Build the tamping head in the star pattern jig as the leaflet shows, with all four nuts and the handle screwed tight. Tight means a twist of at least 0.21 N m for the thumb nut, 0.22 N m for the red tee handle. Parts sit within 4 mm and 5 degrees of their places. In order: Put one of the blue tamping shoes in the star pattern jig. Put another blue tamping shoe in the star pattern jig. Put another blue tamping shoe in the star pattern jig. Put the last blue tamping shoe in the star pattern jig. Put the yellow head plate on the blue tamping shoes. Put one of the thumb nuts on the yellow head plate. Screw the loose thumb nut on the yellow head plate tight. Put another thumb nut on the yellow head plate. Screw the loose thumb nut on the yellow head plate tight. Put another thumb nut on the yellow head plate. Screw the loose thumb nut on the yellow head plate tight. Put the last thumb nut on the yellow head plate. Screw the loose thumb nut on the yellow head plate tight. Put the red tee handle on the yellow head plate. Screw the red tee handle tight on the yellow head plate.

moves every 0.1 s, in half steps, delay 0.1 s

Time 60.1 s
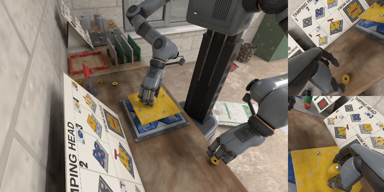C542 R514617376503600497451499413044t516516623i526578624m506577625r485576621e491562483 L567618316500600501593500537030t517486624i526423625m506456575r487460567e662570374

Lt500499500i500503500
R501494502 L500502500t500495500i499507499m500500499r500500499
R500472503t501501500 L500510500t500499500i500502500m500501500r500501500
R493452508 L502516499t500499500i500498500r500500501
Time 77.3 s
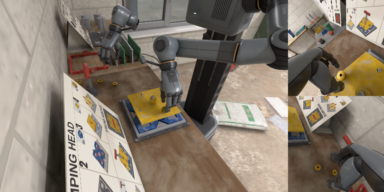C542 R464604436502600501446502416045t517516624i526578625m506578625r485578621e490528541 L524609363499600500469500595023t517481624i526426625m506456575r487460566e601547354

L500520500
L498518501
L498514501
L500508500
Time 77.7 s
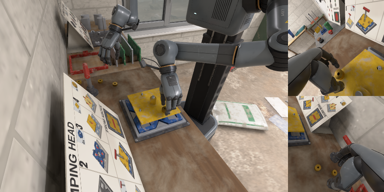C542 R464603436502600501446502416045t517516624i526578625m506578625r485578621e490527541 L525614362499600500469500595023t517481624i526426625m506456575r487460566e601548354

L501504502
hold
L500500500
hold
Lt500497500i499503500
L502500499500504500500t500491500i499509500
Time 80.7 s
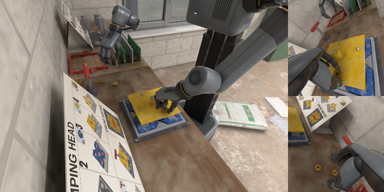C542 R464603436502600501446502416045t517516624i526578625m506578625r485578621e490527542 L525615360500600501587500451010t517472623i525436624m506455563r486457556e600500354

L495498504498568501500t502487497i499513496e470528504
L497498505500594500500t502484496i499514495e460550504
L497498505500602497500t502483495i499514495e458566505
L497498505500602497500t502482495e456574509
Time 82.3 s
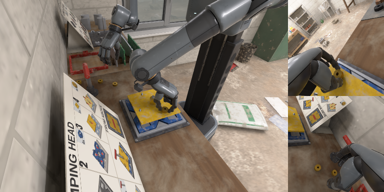C542 R464604436502600501446502416045t517516624i526578625m506578625r485578621e490527541 L523615361500600499400500510010t517472623i525436624m506455563r486457556e570518369

hold
hold
L501498502
hold
hold
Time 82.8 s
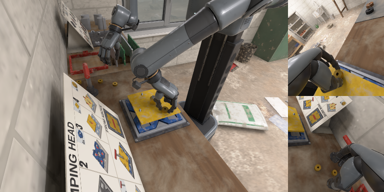C542 R464604436502600501446502416045t517516624i526578625m506578625r485578621e490528541 L524615361500600499402500521010t517472623i525436624m506455563r486457556e570517369

hold
L501498502500500500500
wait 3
L501500504498494501500t501487497i499511497
L501500507498482501500t501496499i500504499
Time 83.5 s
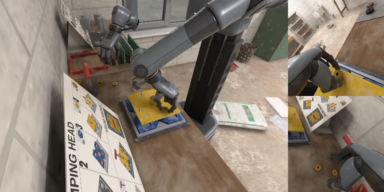C542 R464604436502600501446502416045t517516624i526578625m506578625r485578621e490527541 L524615361500600499402500520010t517472623i525436624m506455563r486457556e570517369

L498500507500448503500t500501500i500499500
L498500507501414502500t500501500i500499500
L495500504501398502500t500502500i500499500
L497500500501396502500t500502500i500499500
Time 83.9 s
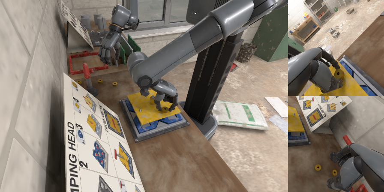C542 R464603436502600501446502416045t517516624i526578625m506578625r485578621e490527541 L524615362500600499404500473013t516474623i525433625m506455563r486457556e571522368

L498500497500396500500t501503500i500498500
L498502497500396500500
L499502496501396502500m500501503r500501502e561496454
L499500496500396503500t500501500i500499500m500501507r500501505
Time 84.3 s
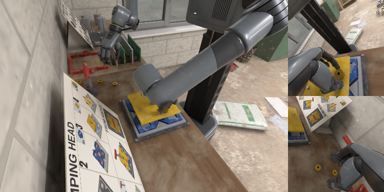C542 R464604436502600501446502416045t517516624i526578625m506578625r485578621e490528541 L524615361501600499452500413017t517477623i525432625m506455563r486457556e580528361

L500498497500394503500i500499500m500502507r500501505
L500500497501396502500i500499500m500500506r500501505
L500500497501396502500i500499500m500500505r500501505
L500500497500396503500r500501504
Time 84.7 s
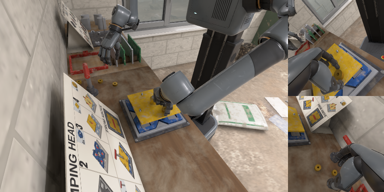C542 R464604436502600501446502416045t517516624i526578625m506578625r485578621e490527541 L524615360502600500529499404017t517477623i526431625m506457571r487458562e597524351

L502498496500394503500r500501503e580464482
L503498498500396503500m500500501r500501502
L503498500498396501500
L502498503498396501500
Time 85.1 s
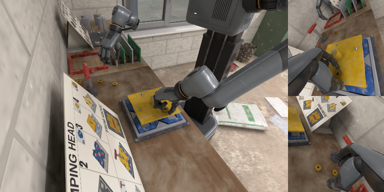C542 R464603436502600501446502416045t517516624i526578625m506578625r485578621e490528541 L525615360502600501589499454017t517477623i526430625m506456574r487460566e613517347

L500498503500396503500
L498498501500396503500e444432526
L502498499498394501500e460468517
L509500498496394498500e474516503
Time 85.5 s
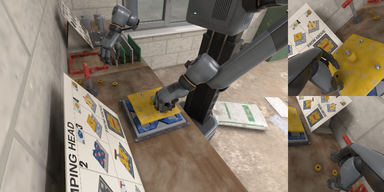C542 R464603436502600501446502416045t517516624i526578625m506578625r485578621e490527541 L524614361499600503595500531019t517479623i526430625m506457574r487460567e608502351

L510502500496396498500e484552492
L510502503498398497500e466556499
L508502504498396497500e445542511
L502500506498396497500e432532521
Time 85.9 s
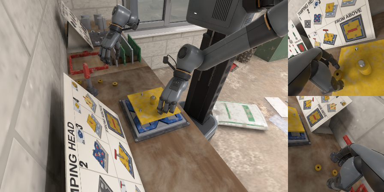C542 R464603436502600501446502416045t517516624i526578625m506578625r485578621e490528541 L525615362498600503544498590018t517478623i526430625m506457574r487460567e602509351

L501498507498398497500
L501496507498404497500e437532527
L502498506498440497500
L502500503
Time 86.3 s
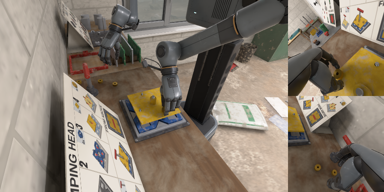C542 R464603436502600501446501416045t517516624i526578625m506578625r485578621e490527541 L524614363498600501473499596018t517478623i526430625m506457574r487460567e589517355

L503500500499498498500
hold
Lt500498500i500503500
L500500500500504500500t500492500i500505500
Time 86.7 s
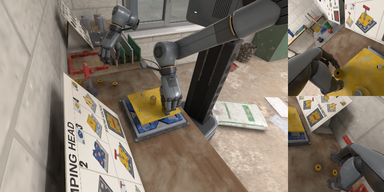C542 R464604436502600501446502416045t517516624i526578625m506578625r485578621e490527541 L525615363499600500469499595018t517478623i526430625m506457574r487460567e588517356

L500500500500510500500t500490500
L500500500500518500500t500499500i500503499
L500500500500532500500t501496498i500508497m500500498r500500498
L500500497500560500500t501490496i499514495m500500497r500500497
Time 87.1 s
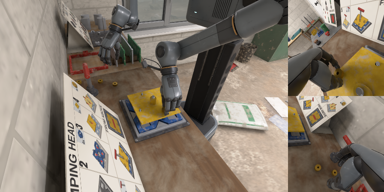C542 R464604436502600501446502416045t517516624i526578625m506578625r485578621e490527541 L525615363499600500477500597012t517472624i525432625m506457574r487460567e589517355

L499498496501588502500t501491497i499511497e552470479
L500498497501600502500t501490497i499511497m500500497r500500497
L499498498501602502500t501488497i499511497m500500497r500500497
L499498498501602502500t502486496i499513496m500500497
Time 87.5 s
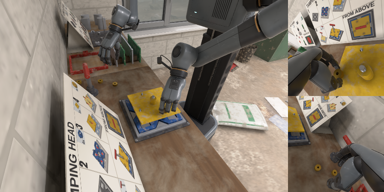C542 R464603436502600501446502416045t517516624i526578625m506578625r485578621e490527541 L526615362500600501544499590010t517472622i525435624m506456571r487460563e599512351

L499498498501604502500m500500497r500500497e580500482
L497498500501602502500t502485496i499515495m500500497e571510487
L497498500501602502500m500500497r500500497
L497498500501604502500t503485496m500500497r500499498
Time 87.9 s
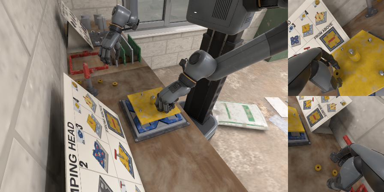C542 R464604436502600501446502416045t517516624i526578625m506578625r485578621e490527541 L526615361501600501595499533009t516471622i525435624m506456567r487460560e615511348

L494498499501602502500
L496498501501602502500e458488508
L494498502501602502500t503484496m500499499r500499499
L495498504502604499500e447530507
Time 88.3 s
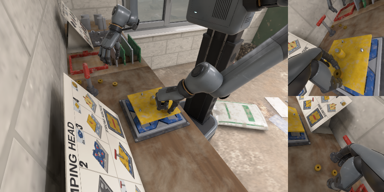C542 R464603436502600501446502416045t517516624i526578625m506578625r485578621e490527541 L526615360500600500594500466009t516472623i525436624m506456565r487459558e612508349

L497498505502602499500e449546507
L498500504500602497500t503483495i499514496r500499499
L498500504500602497500
L498498507502602499500e424544530
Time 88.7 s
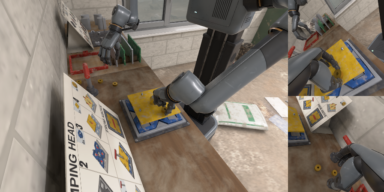C542 R464603436502600501446502416045t517516624i526578625m506578625r485578621e490527541 L525615360500600500542499409010t516472623i525436624m506455564r487458557e599515351

L498498507500602500500
L499500506499602498500
L501498507499602498500e434526545
L501498507499602498500
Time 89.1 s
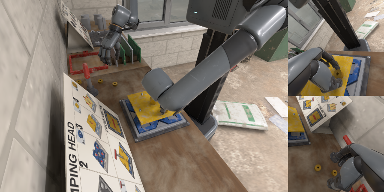C542 R464604436502600501446502416045t517516624i526578625m506578625r485578621e490527541 L524615360500600499457499410010t516472623i525436624m506455564r486457557e583523358

L502500506499602498500
L502500506499602498500
L504498505499602498500
L504498505500602500500e482470516
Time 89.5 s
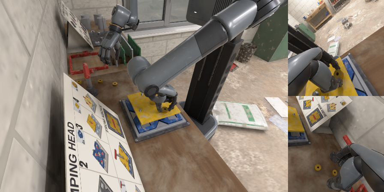C542 R464604436502600501446502416045t517516624i526578625m506578625r485578621e490527541 L523615361500600499410499457010t516472623i525436624m506455564r486457556e573524367

L504498505500596500500
L501498504500560500500
hold
hold
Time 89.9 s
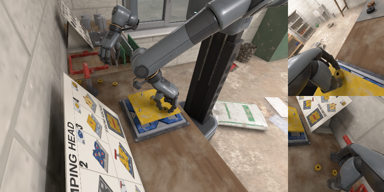C542 R464604436502600501446502416045t517516624i526578625m506578625r485578621e490527541 L524615362499600499402499520010t517472623i525436624m506455564r486457556e570517369

L501500504500494500500t502487497i499511497
L501500504500482500500t501496499i500504499
L498500504500448500500t500501500i500499500
L497500505500412500500t500501500i500499500
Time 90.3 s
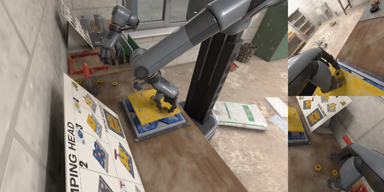C542 R464604436502600501446502416045t517516624i526578625m506578625r485578621e490527541 L524615362500600499400500510011t517473623i525436625m506455564r486457556e570518369

L497500502501398502500t500501500i500498500
L496500498501396502500t500502500i500498500
L498500497500396500500t501502500i500498500
L498500497500396500500
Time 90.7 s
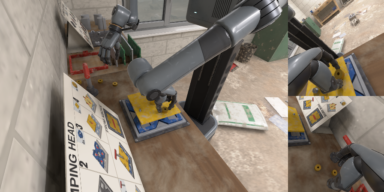C542 R464604436502600501446502416045t517516624i526578625m506578625r485578621e490527541 L523615361501600499422500438015t516475623i525433625m506455564r486457556e575527365

L498500497500396503500i500498500m500501504r500501504e560494453
L498500497500396503500t500501500m500500506r500502506
L500500497501396502500m500500506r500502506
L500500497501394502500i500499500m500500506r500501505
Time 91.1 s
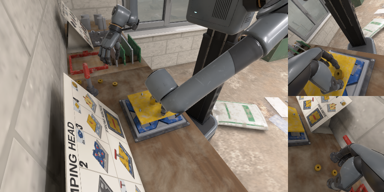C542 R464604436502600501446502416045t517516624i526578625m506578625r485578621e490527541 L524615360502600499489499401017t517477623i526431625m506456568r487459561e588526356

L499498496500396503500m500500505r500500504
L502498496500394503500r500500503
L502498499500394503500m500500502r500500502
L502498499500396503500e559458491
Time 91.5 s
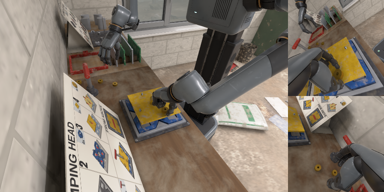C542 R464604436502600501446502416045t517516624i526578625m506578625r485578621e490527541 L525615360502600500564499423018t517477623i526430625m506456574r487459566e607522348

L502498499500396503500
L501498502500396503500
L500496503500396503500
L498496501500396503500e441426526
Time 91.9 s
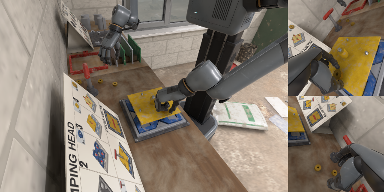C542 R464603436502600501446502416045t517516624i526578625m506578625r485578621e490527541 L525615361501600502600499492017t517477623i526430625m506456574r487460566e614510348

L502496499498394501500e455466518
L508500497496394498500e474512503
L510504500498396497500e484550492
L510502503498398497500e472556497
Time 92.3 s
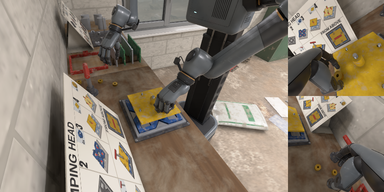C542 R464603436502600501445502416045t517516624i526578625m506578625r485578621e490527541 L525615361498600502575500566018t517478623i526430625m506456574r487460566e605503351

L508500504498396497500e447542511
L503500508498396497500e431532522
L501500507498396497500e427530527
L501498507498404497500
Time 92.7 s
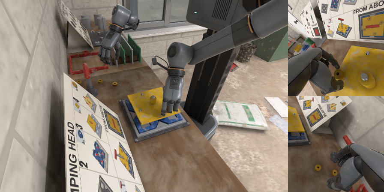C542 R464603436502600501446502416045t517516624i526578625m506578625r485578621e490527541 L525615362498600502505499600018t517477623i526430625m506456574r487460566e596513352

L502500506499440498500
hold
L500498500499498498500
L500498500499500498500
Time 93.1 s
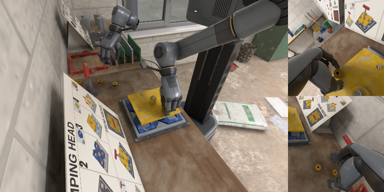C542 R464604436502600501445502416045t517516624i526578625m506578625r485578621e490527541 L525615363498600501469499595018t517477623i526430625m506456574r487460566e588518355

hold
Lt500498500i500503500
L500498500500504500500t500492500i499505500
L500498500500510500500t500491500
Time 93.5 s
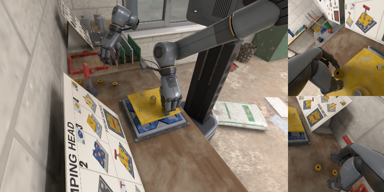C542 R464604436502600501446502416045t517516624i526578625m506578625r485578621e490527541 L525615362499600500469499595017t517477623i526430625m506456574r487460566e588518356

L500500500500520500500t500496500i500500499
L502500499500532500500i499505499
L500500497500560500500t501493498i499512497m500500498r500500498
L499500496500588500500t502486496i499518495m500500497r500500497e548468480
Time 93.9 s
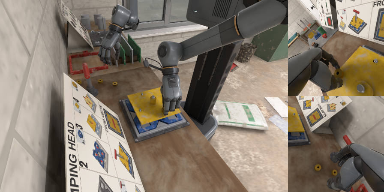C542 R464604436502600501446502416045t517516624i526578625m506578625r485578621e490527541 L525615362499600500484500599012t517473624i525432625m506456574r487460566e590517355

L500500497501600502500t502484495i499517494
L502500499501602502500t502482494i499517494m500500497r500500497
L499500498501602502500t502482495m500500497r500500497e584498477
L499500498501604502500t502483495m500500497
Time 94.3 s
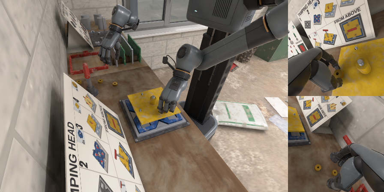C542 R464604436502600501446502416045t517516624i526578625m506578625r485578621e490527541 L526615362500600501561499579009t516471623i525436624m506456571r487459563e602511350

L499498498501602502500m500500497r500500497
L496498498500602500500e529484498
L496498498500604500500t504483495m500500497r500499497
L494498499501602502500
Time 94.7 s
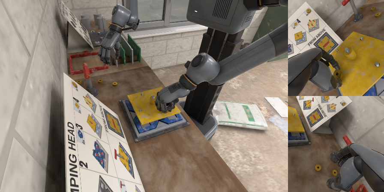C542 R464603436502600501446502416045t517516624i526578625m506578625r485578621e490527541 L526615361501600500599499513009t515471623i525436624m506456567r487459559e614509348

L496498501503602500500m500500497r500499498e474508503
L496498501502602499500
L497500502502602499500
L498500504502602499500m500499499r500499499
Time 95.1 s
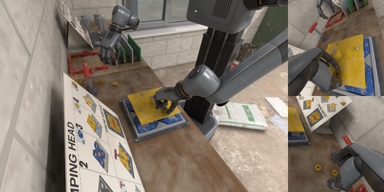C542 R464603436502600501446502416045t517516624i526578625m506578625r485578621e490527541 L525615360501600500585499448009t516471623i525436624m506456564r487458557e610510348

L497498505502602499500e432540518
L497500505502604499500
L499500506502602499500
L501500507499602498500
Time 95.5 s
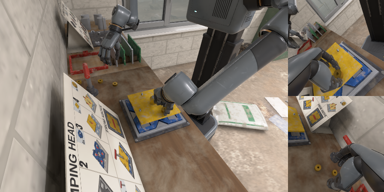C542 R464604436502600501446502416045t517516624i526578625m506578625r485578621e490527541 L524615360500600500514500401010t516472623i525436624m506455563r486457556e595518352

L499500508499602498500e426532546
L501500507500602497500
L502500506500602497500
L502500506499602498500e453506540
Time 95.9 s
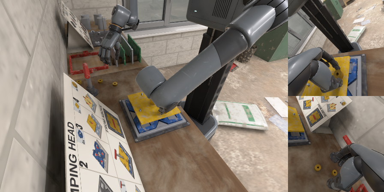C542 R464604436502600501446502416045t517516624i526578625m506578625r485578621e490527541 L524615360500600499440500420010t516472623i525437624m506455563r486457556e580524361

L503500508500602500500
L503500508500604500500
L504500505499604498500
L504500505499594498500
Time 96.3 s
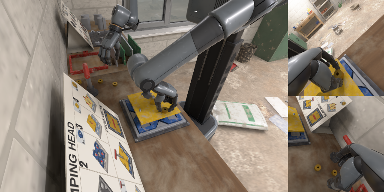C542 R464604436502600501446502416045t517516624i526578625m506578625r485578621e490527541 L523615361499600499401499485010t517472623i525437624m506455563r486457556e571522368

L504500505499560498500e498476504
L501500504
hold
hold
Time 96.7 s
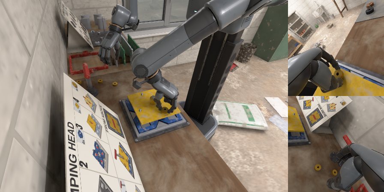C542 R464604436502600501446502416045t517516624i526578625m506578625r485578621e490527541 L524615361499600499402500521010t517472623i525436624m506455563r486457556e570517370

L501500504500494500500t502486496i499511496
L501500504500482500500t501495499i500504499
L499500506501448502500t500501500i500499500
L498500504501414502500t500501500i500499500
